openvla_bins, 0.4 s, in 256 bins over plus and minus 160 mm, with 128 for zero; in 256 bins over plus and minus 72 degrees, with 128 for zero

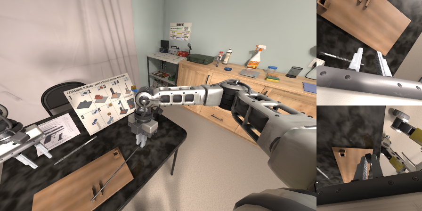R -74 157 449, -14 89 43, 83 34 -44, 13. L -431 199 389, 19 85 50, -54 51 -67, 32. Base. Camera 1282, 0 -79 -61

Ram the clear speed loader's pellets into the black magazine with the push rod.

128 128 128 128 128 128 0 105 140 162 126 85 85 74 128 128 128
